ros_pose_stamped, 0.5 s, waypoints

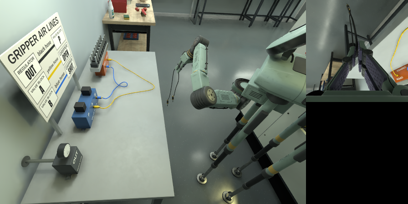R 654 26 946, 42 2 -91, 29 95 15, 4. Base. Camera 246 875 1536, 41 -57 -71, -78 -63 6
pose: {position: {x: 0.6538, y: 0.0265, z: 0.9461}, orientation: {x: 0.159, y: 0.963, z: 0.045, w: 0.212}}
gripper: {position: 0.0042}
base: {forward: 0.0000, left: 0.0000, turn_left: 0.000}

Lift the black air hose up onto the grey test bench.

pose: {position: {x: 0.6537, y: 0.0264, z: 0.9527}, orientation: {x: 0.159, y: 0.963, z: 0.045, w: 0.212}}
gripper: {position: 0.0000}
base: {forward: 0.0002, left: 0.0000, turn_left: 0.000}
